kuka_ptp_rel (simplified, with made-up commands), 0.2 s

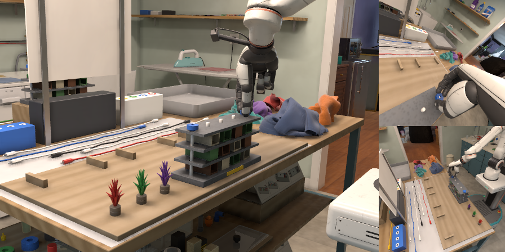R joints -7 -7 129 -64 58 78, 520 -67 1010, 3 -3 -100, 54 -84 5, 16, tips 21 48 176, 34 84 177, 9 86 177, -14 60 80, -31 59 73. Torso joints 499. Base. Camera -74 975 1233, 59 -78 -23, -79 -61 3

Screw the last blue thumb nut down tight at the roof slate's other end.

PTP_REL {A1 -1.66, A2 2.77, A3 -2.71, A4 -1.63, A5 6.97, A6 4.25}
GRIP(1.0)
